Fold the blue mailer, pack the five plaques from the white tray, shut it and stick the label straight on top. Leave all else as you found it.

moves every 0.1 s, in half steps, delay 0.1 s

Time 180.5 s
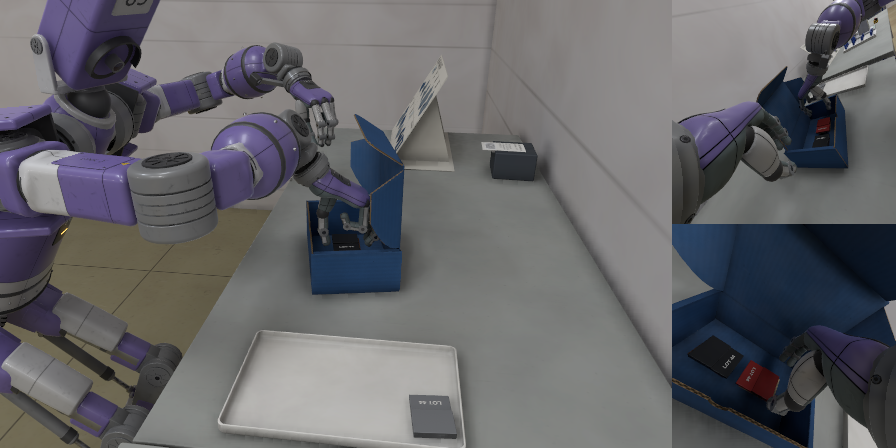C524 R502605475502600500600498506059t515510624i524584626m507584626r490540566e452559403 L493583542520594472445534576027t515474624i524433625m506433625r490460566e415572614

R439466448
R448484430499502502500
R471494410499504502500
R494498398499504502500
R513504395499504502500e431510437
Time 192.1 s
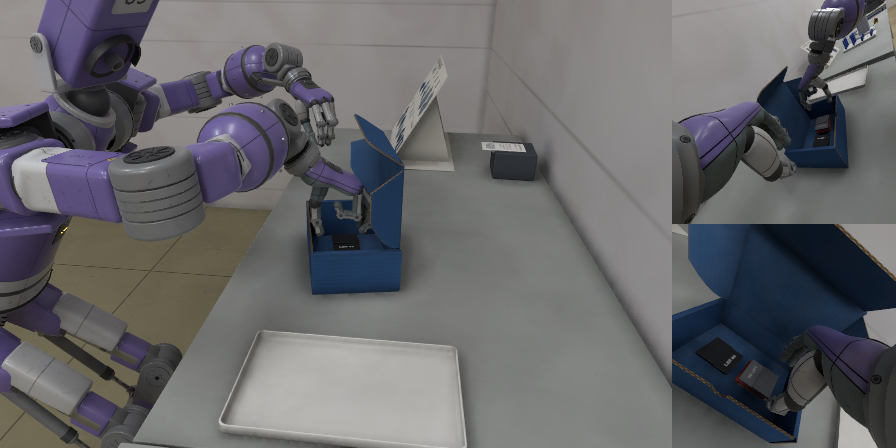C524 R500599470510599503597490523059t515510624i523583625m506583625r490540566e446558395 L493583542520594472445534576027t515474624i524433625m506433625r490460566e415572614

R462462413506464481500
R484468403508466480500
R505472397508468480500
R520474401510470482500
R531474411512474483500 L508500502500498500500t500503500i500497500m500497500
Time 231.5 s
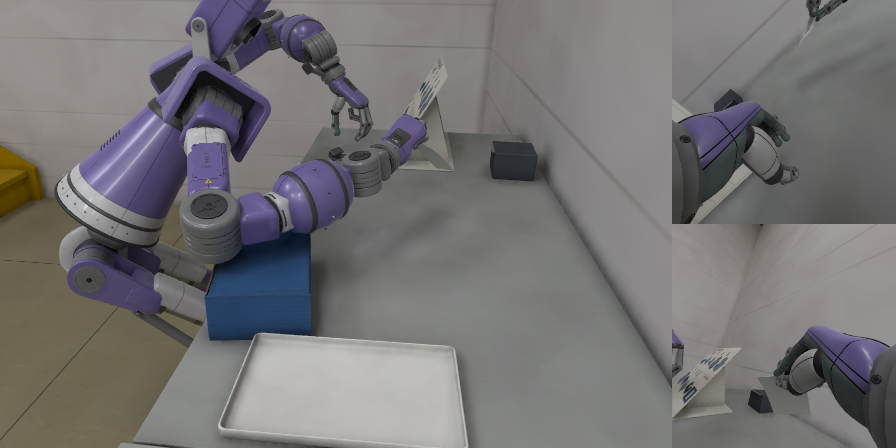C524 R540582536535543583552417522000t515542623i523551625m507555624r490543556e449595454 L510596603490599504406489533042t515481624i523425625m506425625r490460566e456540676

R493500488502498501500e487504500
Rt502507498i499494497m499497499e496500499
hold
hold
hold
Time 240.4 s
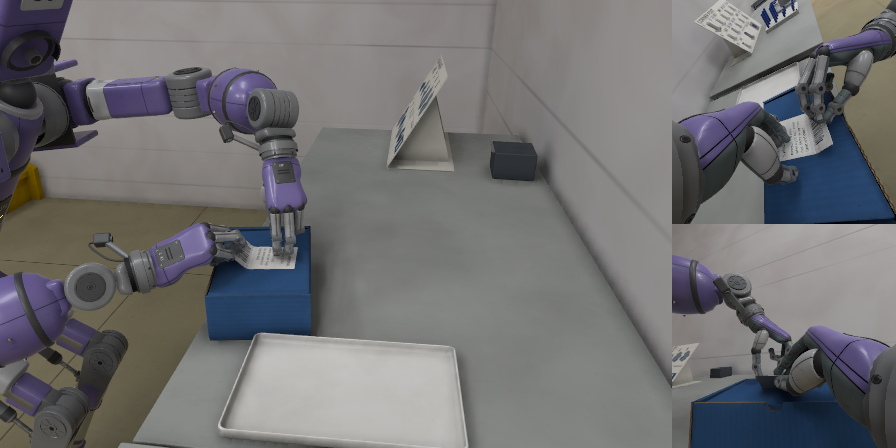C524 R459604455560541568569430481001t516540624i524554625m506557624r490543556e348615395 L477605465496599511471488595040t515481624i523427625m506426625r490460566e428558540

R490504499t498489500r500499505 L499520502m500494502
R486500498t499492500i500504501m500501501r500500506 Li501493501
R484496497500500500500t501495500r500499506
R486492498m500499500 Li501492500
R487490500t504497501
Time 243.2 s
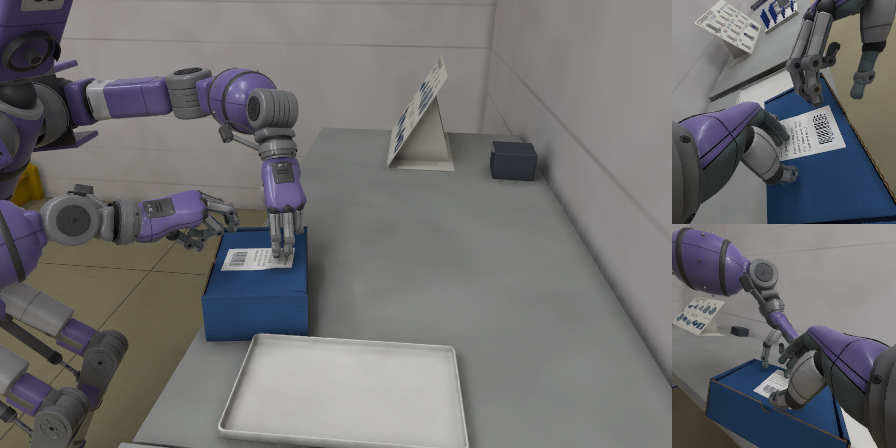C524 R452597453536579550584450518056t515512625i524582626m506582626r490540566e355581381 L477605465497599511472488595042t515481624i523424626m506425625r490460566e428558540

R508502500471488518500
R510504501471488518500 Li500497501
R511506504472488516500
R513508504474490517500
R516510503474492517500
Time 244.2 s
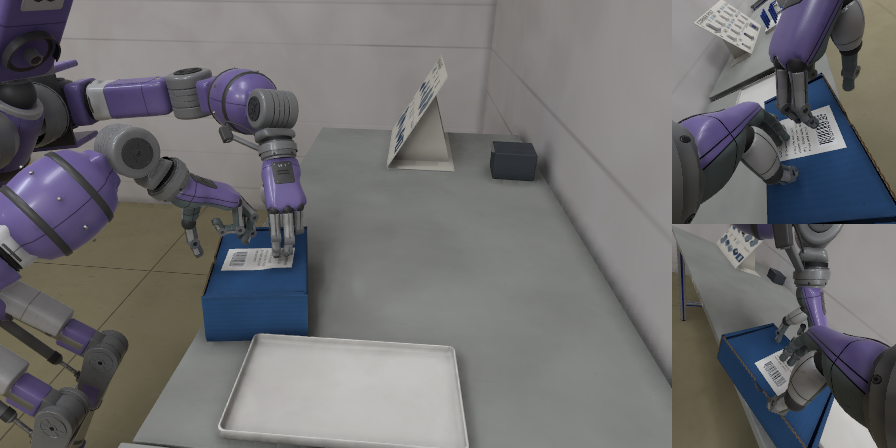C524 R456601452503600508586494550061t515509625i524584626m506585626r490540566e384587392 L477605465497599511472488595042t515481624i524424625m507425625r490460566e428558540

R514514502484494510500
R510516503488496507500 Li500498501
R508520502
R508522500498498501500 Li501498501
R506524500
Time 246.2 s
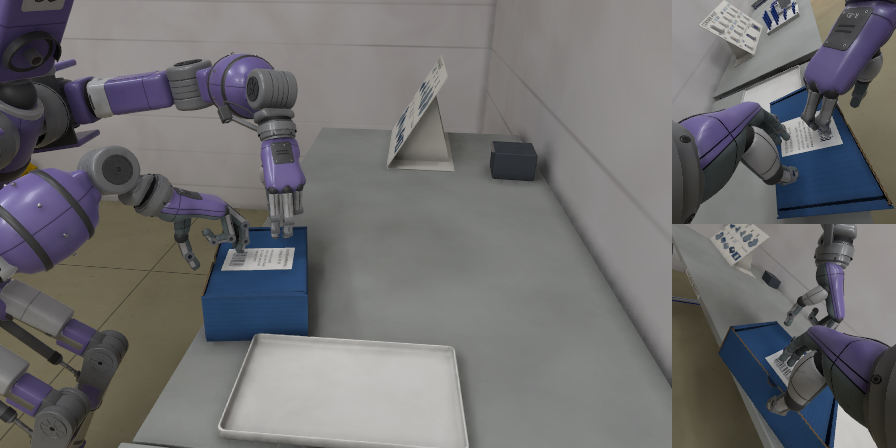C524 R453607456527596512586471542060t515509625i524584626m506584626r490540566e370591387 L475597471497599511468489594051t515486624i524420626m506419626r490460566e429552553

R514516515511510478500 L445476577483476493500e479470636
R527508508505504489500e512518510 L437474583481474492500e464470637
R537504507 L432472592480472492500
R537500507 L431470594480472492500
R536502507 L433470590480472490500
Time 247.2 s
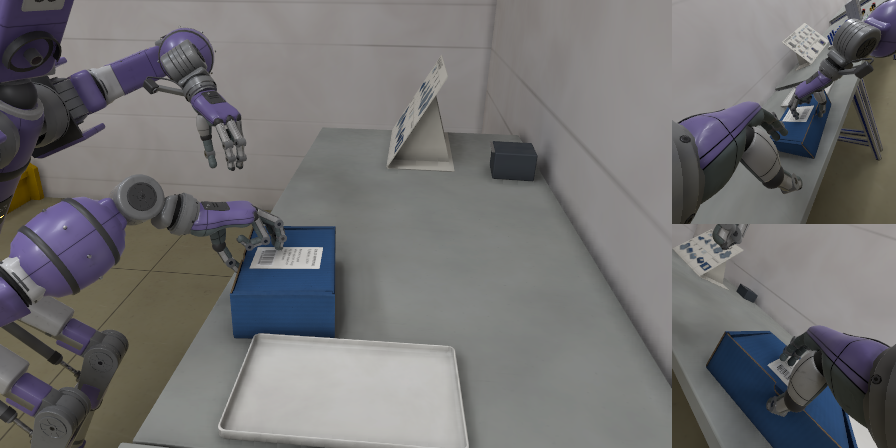C524 R471610461540590517583456534061t515509624i524585625m506585625r490540566e380600395 L448584507514598484434521572068t515494624i524412625m506412625r490460566e407546605

R505484497
R478466483498498501500
R467452456496492505500t500500501
R468446434495486511500
R473444425493484515500
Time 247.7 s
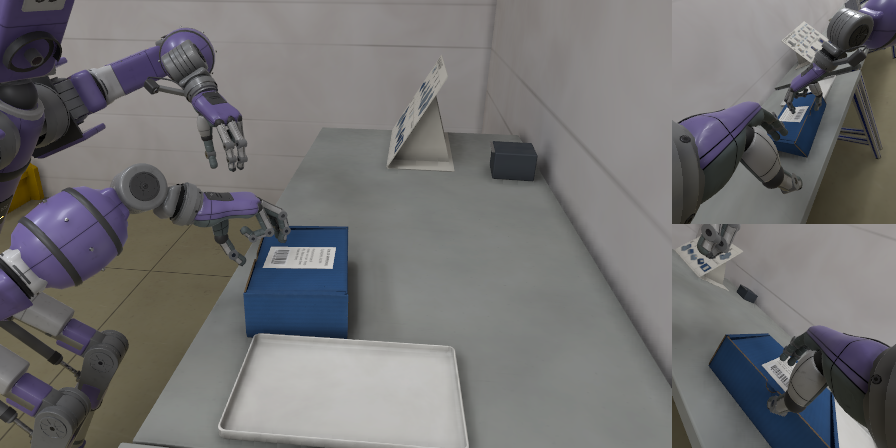C524 R468602455537591517583459538060t515510624i524585625m506585625r490540566e376591389 L448584507514598484434521572068t515494624i524412625m506412625r490460566e407546605

R472440420491484514500
R472440420491484514500
R474442421493484515500
R475442425494484513500
R475446432494484513500
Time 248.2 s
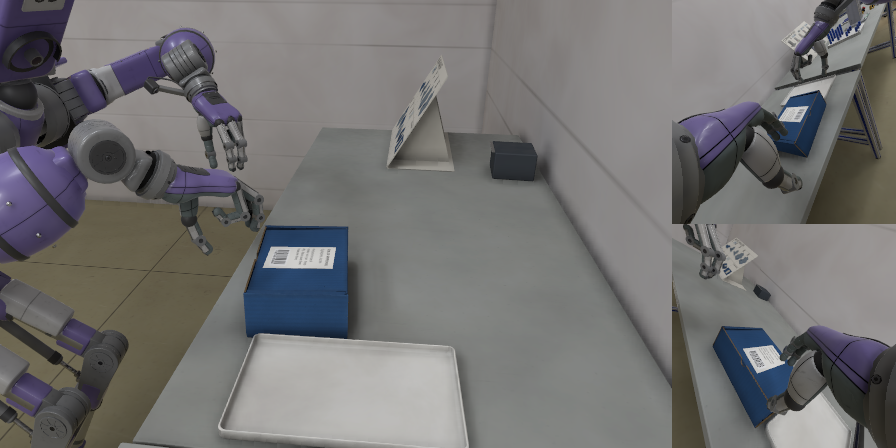C524 R460586433523596514580473553060t515510625i524585625m506585625r490540566e371579384 L448584507514598484434521572068t515494624i524412625m506412625r490460566e407546605

R483466453495490509500
R492484477496496505500
R498496493
hold
hold
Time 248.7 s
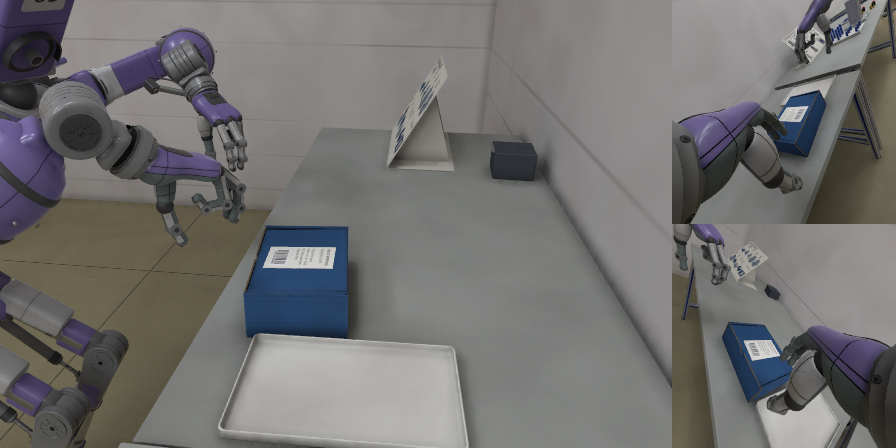C524 R457580424517598512578479559060t515510625i524585625m506585625r490540566e372577384 L448584507514598485434521572068t515494624i524412625m506412625r490460566e407546605

hold
hold
R499500502
hold
hold
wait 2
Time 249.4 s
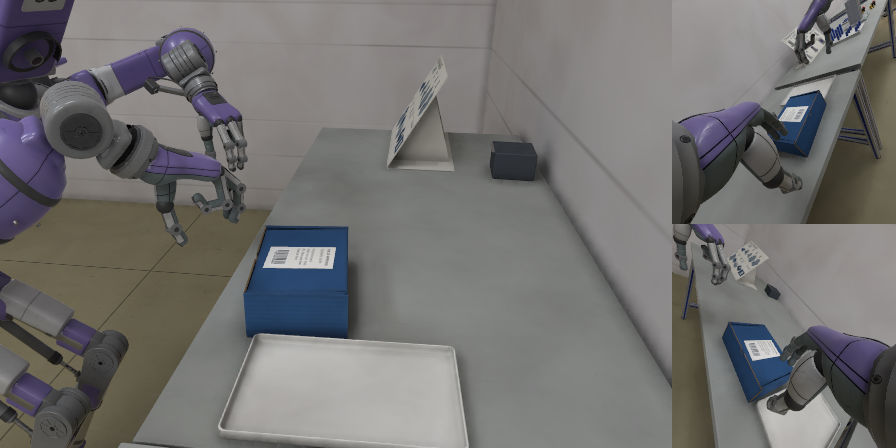C524 R457580425517598512578479559060t515510625i524585625m506585625r490540566e372577384 L448584507514598485434521572068t515494624i524412625m506412625r490460566e407546605

hold
hold
hold
hold
hold
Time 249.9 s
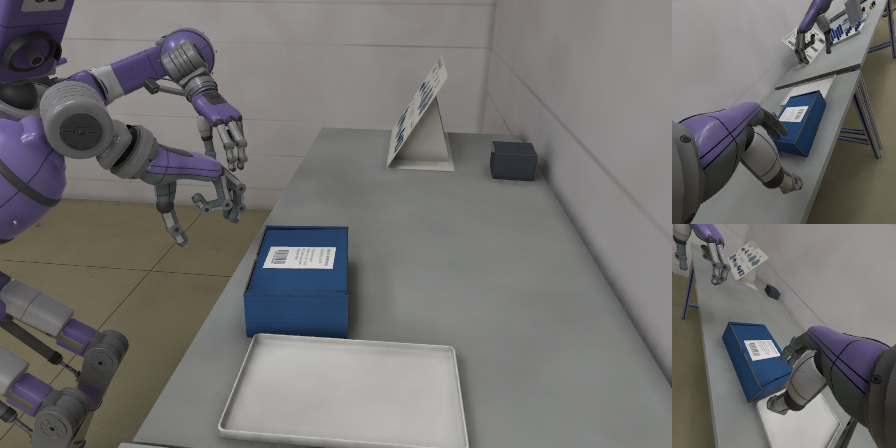C524 R457580425517598512578479559060t515510625i524585625m506585625r490540566e372577384 L448584507514598485434521572068t515494624i524412625m506412625r490460566e407546605

done
